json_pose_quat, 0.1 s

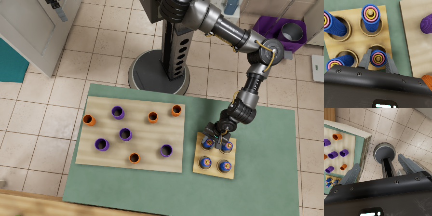R 453 59 428, 0 0 -100, 0 -100 0, 110. L 77 733 55, 32 22 -92, 56 -83 0, 37. Camera 363 748 1101, -14 -25 -96, -91 41 3
{"right": {"position": [0.453, 0.059, 0.428], "rotation": [0.000, -1.000, 0.000, 0.000], "gripper": 0.110}, "left": {"position": [0.077, 0.733, 0.055], "rotation": [0.059, -0.937, -0.289, -0.190], "gripper": 0.037}}

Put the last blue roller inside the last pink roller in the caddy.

{"left": {"position": [0.078, 0.733, 0.054], "rotation": [0.058, -0.937, -0.289, -0.189], "gripper": 0.051}}
